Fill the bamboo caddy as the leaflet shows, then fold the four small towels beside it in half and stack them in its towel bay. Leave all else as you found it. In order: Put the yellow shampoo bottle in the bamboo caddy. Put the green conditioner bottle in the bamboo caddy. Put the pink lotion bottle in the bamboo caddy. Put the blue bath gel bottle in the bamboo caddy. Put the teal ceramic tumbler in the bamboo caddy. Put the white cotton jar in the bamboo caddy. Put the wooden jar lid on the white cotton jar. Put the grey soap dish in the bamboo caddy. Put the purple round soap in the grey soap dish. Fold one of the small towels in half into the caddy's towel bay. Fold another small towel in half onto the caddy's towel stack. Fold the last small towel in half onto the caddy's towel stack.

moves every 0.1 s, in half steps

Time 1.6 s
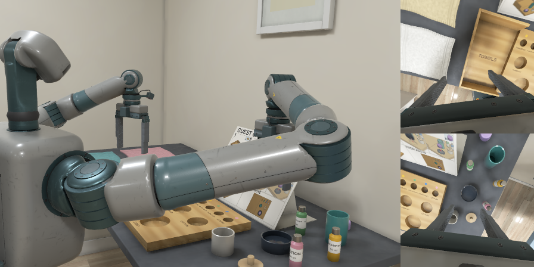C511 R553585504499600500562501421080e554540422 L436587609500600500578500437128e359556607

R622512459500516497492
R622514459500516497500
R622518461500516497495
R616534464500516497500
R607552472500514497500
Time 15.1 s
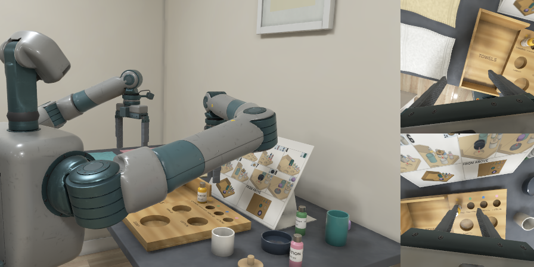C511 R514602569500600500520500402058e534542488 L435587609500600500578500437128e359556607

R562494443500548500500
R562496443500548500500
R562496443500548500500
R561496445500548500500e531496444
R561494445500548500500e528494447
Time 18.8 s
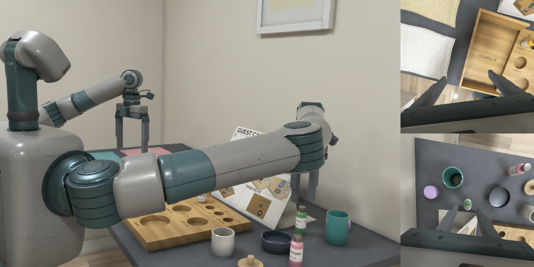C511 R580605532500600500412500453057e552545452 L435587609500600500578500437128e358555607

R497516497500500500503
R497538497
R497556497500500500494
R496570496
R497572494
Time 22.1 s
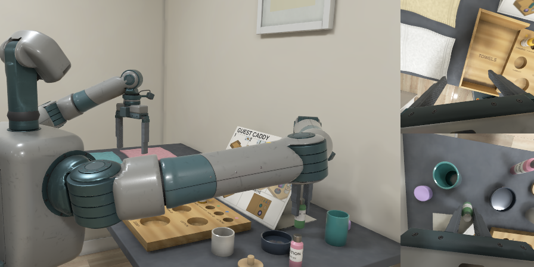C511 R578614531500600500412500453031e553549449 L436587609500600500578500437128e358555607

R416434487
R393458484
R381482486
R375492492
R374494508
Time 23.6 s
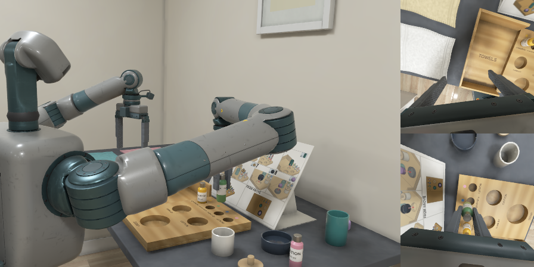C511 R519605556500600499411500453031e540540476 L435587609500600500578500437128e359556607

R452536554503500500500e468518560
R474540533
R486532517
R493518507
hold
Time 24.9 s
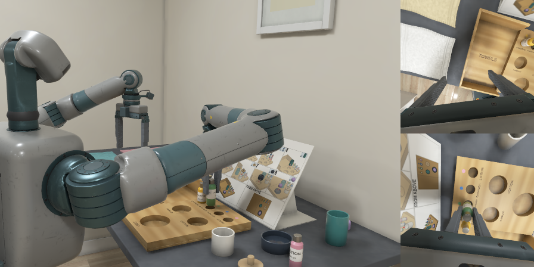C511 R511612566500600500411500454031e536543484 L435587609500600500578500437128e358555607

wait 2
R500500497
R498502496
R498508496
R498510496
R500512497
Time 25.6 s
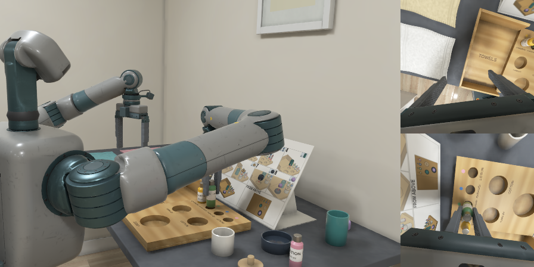C511 R511614565500600500411500454031e537543484 L435587609500600500578500437128e358555607

R500512497
R500512497
R499512499
R501514499
R501514499
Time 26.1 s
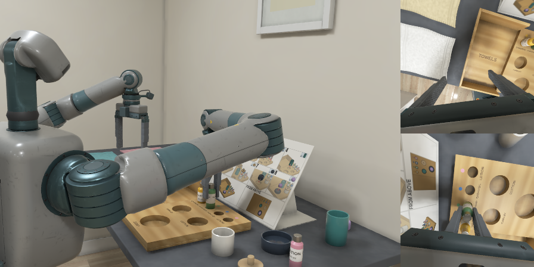C511 R510616565500600500411500454031e537545484 L435587609500600500578500437128e358555607

R501514499
R501514499
R501514499
R501514499
R501512499
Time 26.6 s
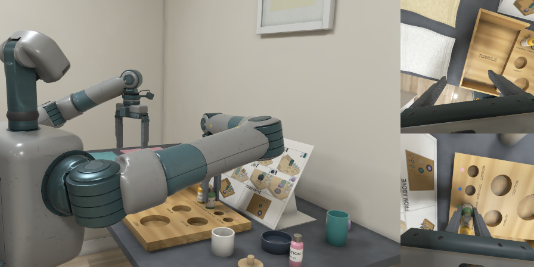C511 R510619565500600500411500454031e537547484 L435587609500600500578500437128e358555607

R500498497500500500500
R501498499
hold
hold
R501498499501500499500
hold
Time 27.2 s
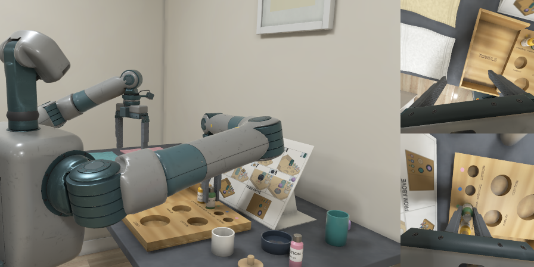C511 R511619565500600500411499454031e537547485 L435587609500600500578500437128e358555607

R501498499501500499523
hold
hold
hold
hold
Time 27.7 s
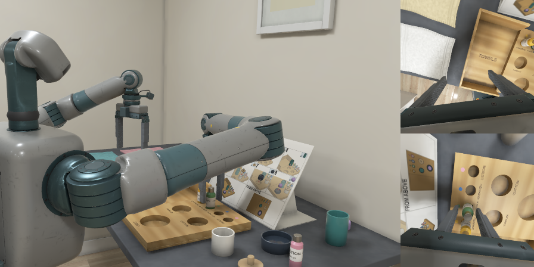C511 R511619565500600500411500454054e537547484 L435587609500600500578500437128e358555607

hold
R500490497
R500478497
R499456499
R500436494
R505416483
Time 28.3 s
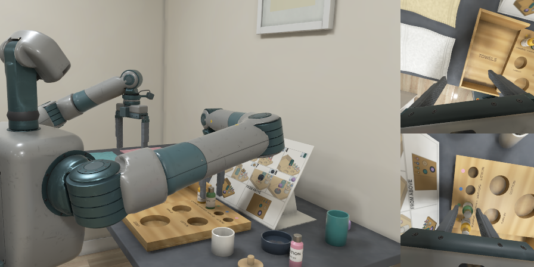C511 R511614565500600500411500454054e537544484 L435587609500600500578500437128e358555607

R516408466500498500504
R535428437500494500500
R551456411500490500500
R566482392500490500497
R572494386500488500500e554504391
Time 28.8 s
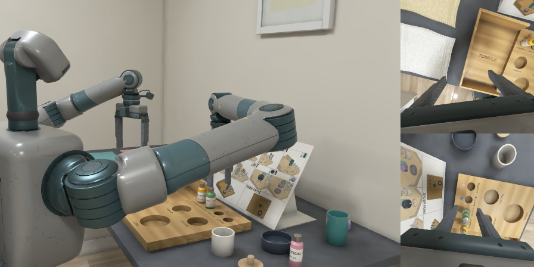C511 R518601553500600501413501450056e543538471 L435587609500600500578499437128e358555607

R570496385499488501500e548506388
R570496385499488501500
R569496384497490500500
R570496385499490499500
R570496385499490499500
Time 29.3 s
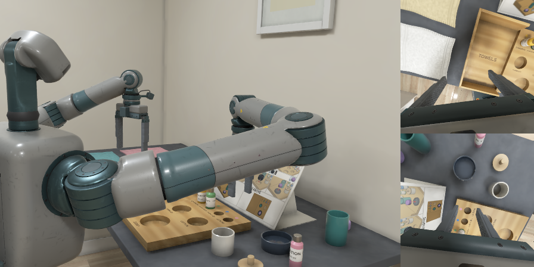C511 R533601529500600501418501443055e552540446 L435587609500600500578500437128e358555607

R570496385500488500505
R570496385499488501500e515518385
R568496385499488501500e508514387
R568496385497490500500
R568496385499490499500
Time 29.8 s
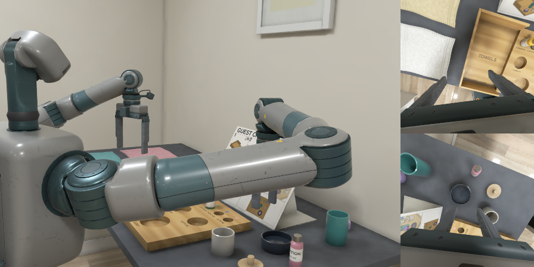C511 R547600506500600501423500436060e555544421 L435587609500600500578500437128e358556607

R569500386499490499500
R568508391500490500503
R560520405
R549528422499498499495
R532526445
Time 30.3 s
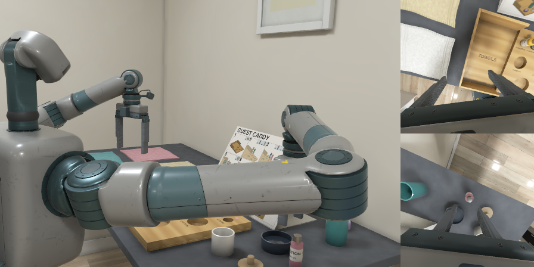C511 R560602486500600501427501432062e553550401 L436587609500600500578500437128e359556607

R520518464499500499500
R509510481
hold
hold
hold
hold
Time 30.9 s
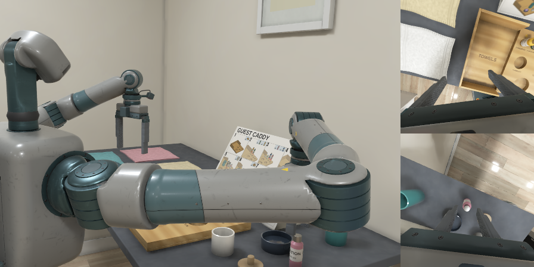C511 R563606480500600501427501432058e553552396 L436587609500600500578500437128e359556607

hold
R497496500
R496496502
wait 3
R497498500
hold
hold
R497506500
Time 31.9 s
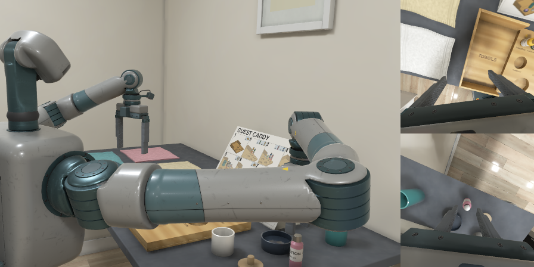C511 R563606481500600500427501432058e553552397 L436587609500600500578500437128e359556607

R497516500500500500497
R499536499500500500507
R499552499e501510501
R500564497
R497568497500500500497
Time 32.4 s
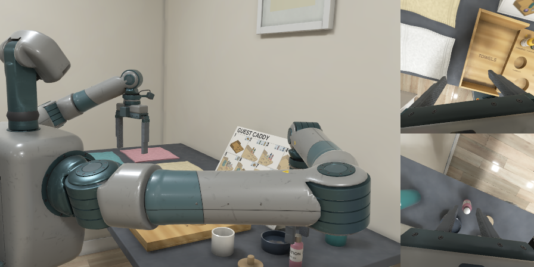C511 R563613481500600500427500432055e553554396 L436587609500600500578500437128e359555607

R497556497
R499538499
R499520499500500500500
hold
hold
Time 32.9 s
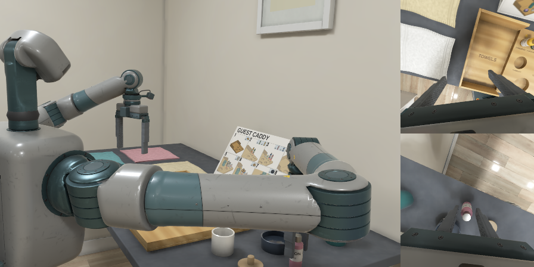C511 R563622480500600500427500432052e553556396 L436587609500600500578500437128e359555607

hold
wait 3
R497498500500500500494
hold
R497498500500500500494
hold
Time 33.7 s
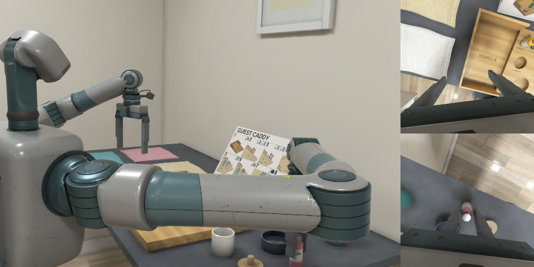C511 R563622480500600500427500432039e553556396 L436587609500600500578500437128e359555607

R499498499500500500494
hold
R499498499500500500494
hold
hold
R497498500500500500494
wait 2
R497490500
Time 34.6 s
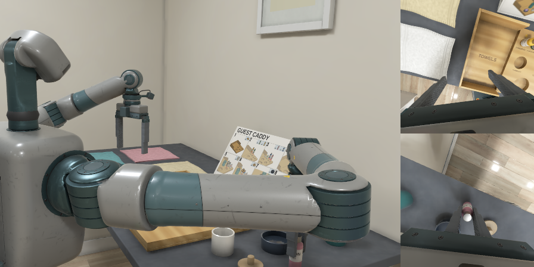C511 R563622480500600500427500432031e553556396 L436587609500600500578500437128e359555607

R497478500
R499458499
R496440502
R485424519
R471420539
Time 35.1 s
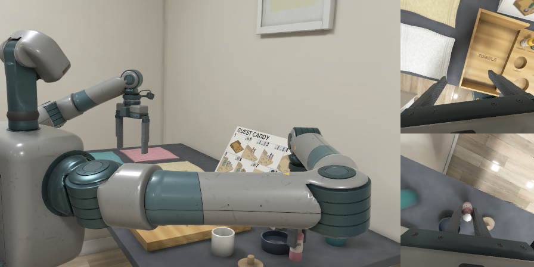C511 R563614481500600500427500432031e553554397 L436587609500600500578500437128e359555607

R452440565e510462570
R440462584
R432484595
R431492599
R428496600
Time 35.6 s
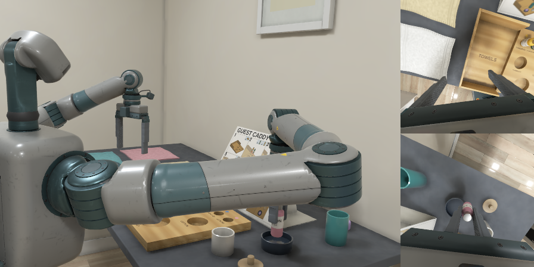C511 R553606495500600499427500432031e555548413 L435587609500600500578500437128e359556607

R428496600
R428496600e496480612
R428498600e490476612
R428498600e486480614
R428496600
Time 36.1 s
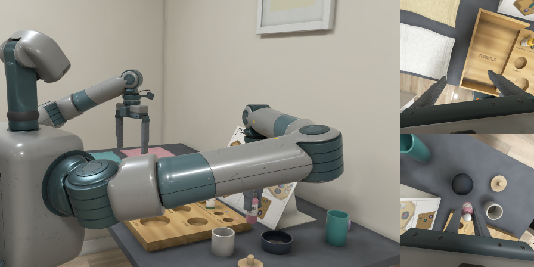C511 R537606518500600499427499432031e555543436 L435587609500600500578500437128e359555607

R431498599
R432502595
R444516579
R458530559501498499500
R474534536
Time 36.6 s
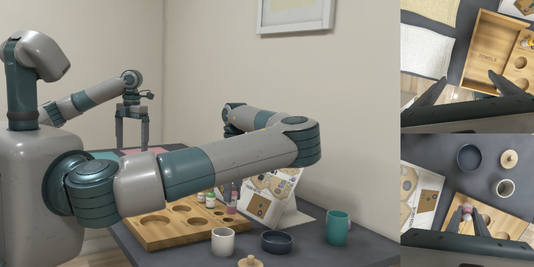C511 R525608537500600499427499432031e550543456 L435587609500600500578500437128e358555607

R486530520
R495516509
hold
hold
hold
hold
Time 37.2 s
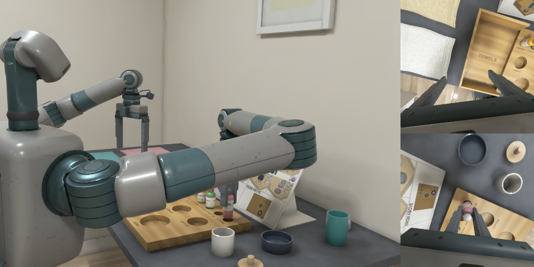C511 R523612540500600500427500431031e550545459 L435587609500600500578500437128e358555607

hold
R500498497
R501498496
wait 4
R499500499
R500504497
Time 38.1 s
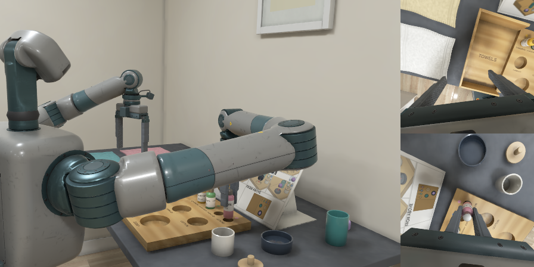C511 R524612539500600500427500432031e550545459 L435587609500600500578500437128e358555607

R498508496
R500512494
R500512497
R500512497
R499512499
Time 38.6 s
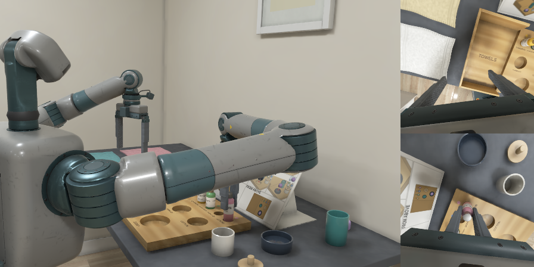C511 R524615539500600500427500431031e550547458 L435587609500600500578500437128e358555607

R499512499
R499514499
R499514499
R499514499
R500512497e499502504
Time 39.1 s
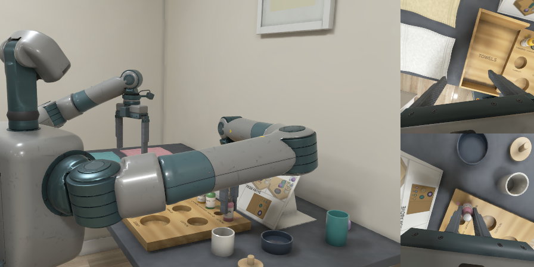C511 R524618539500600500427500432031e550548458 L435587609500600500578500437128e358555607

R500512497
R500512497
R499510499
R499510499
R499498499
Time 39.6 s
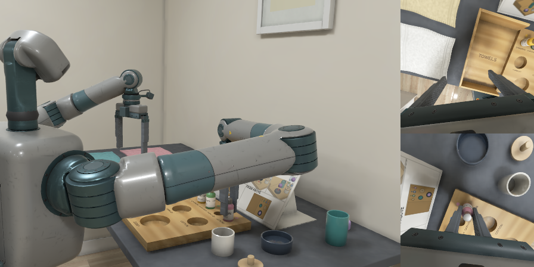C511 R524620539501600500427500432031e550548459 L435587609500600500578500437128e358555607

hold
hold
hold
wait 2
R499498499500500500523
hold
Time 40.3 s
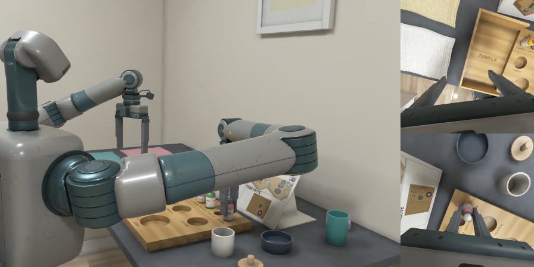C511 R524620539500600500427500431031e550548458 L435587609500600500578500437128e358555607

hold
hold
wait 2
R500492497
R500484497
R500468497
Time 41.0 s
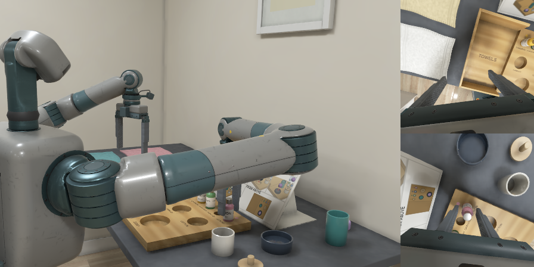C511 R524618539500600500427500431054e550548458 L435587609500600500578500437128e358555607

R500452497
R501430496
R507416493500500500519
R514408485
R522410477500500500527
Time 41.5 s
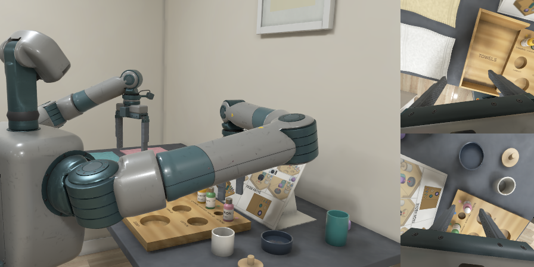C511 R525604538500600500427500431085e550542457 L435587609500600500578500437128e358555607

R526422472
R528436474500500500505
R522456480
R515470484
hold
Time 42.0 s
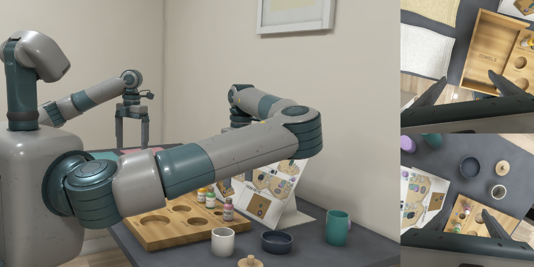C511 R530593534500600500427500431090e550537452 L435587609500600500578500437128e358555607

hold
hold
hold
B500500499
B504503491
B511508477
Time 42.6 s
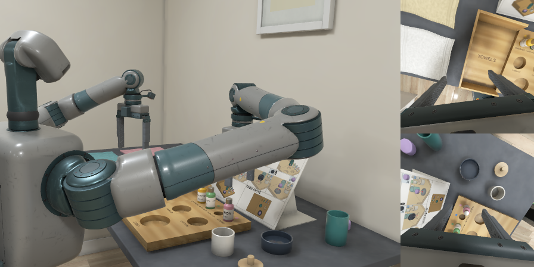C511 R531592532500600500426500433090e550536451 L438587609501600500577500436128e360555607

B520514460
B527518446
B533521436
B535522431
B536523429
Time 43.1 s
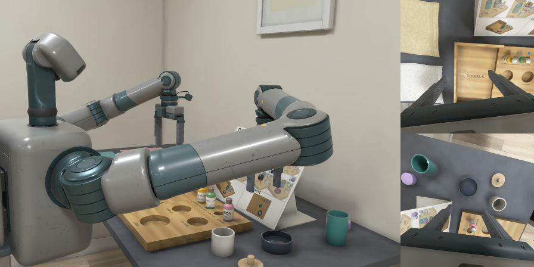C511 R547593521500600500415500448090e550536437 L470587614500600500564499423128e394556628

B533522433
B529519441
B523515453
B516510468
B507505485
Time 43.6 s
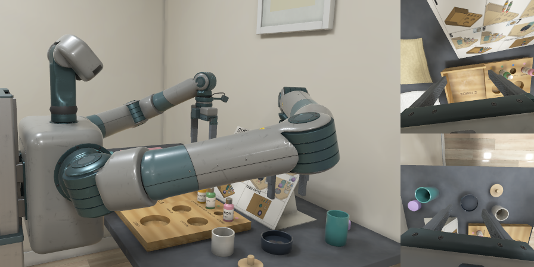C511 R561593506500600500406500466090e547536423 L504587613500600500547500412128e431555640

hold
hold
hold
hold
hold
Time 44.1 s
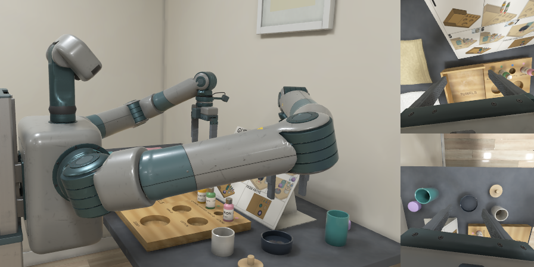C511 R561592505500600500406500466090e547536422 L504587612500600500547500412128e432555640

hold
hold
L497500506500502497500
L498502517501504496492e483492506
L497508535501506490500e461490515
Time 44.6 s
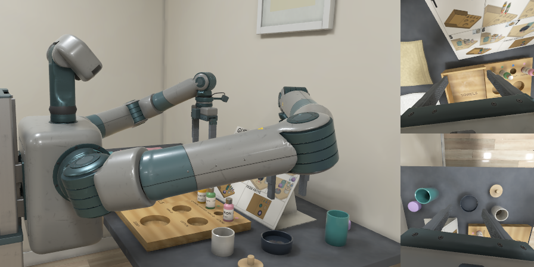C511 R561592505500600500406500466090e547536422 L504588614502600500546499411120e431555641

L496512554504510484489e445482520
L498516578505514477500e420480526
L497522596505518472490e406498529
L497524610505522469500e405516528
L496526615506522467489e407532525
